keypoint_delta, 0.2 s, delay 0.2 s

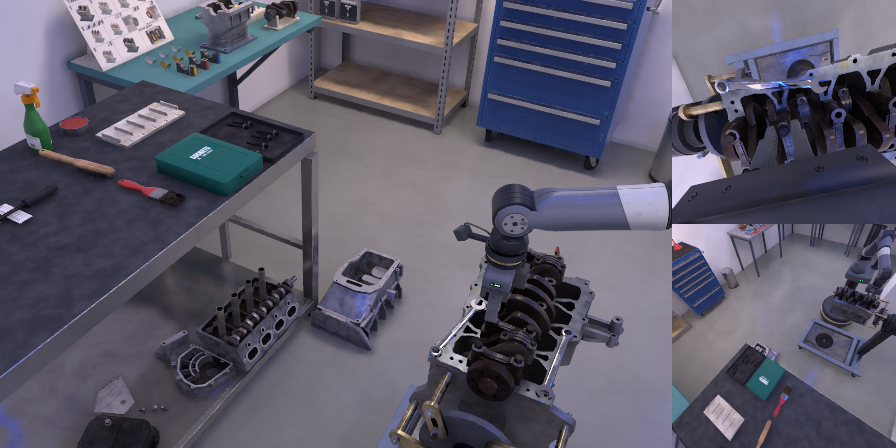R 302 841 879, 1 100 0, 39 -1 92, 22. Base. Camera 1864, 1 60 80, 100 -2 0

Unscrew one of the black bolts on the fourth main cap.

R500500500478500519520500481
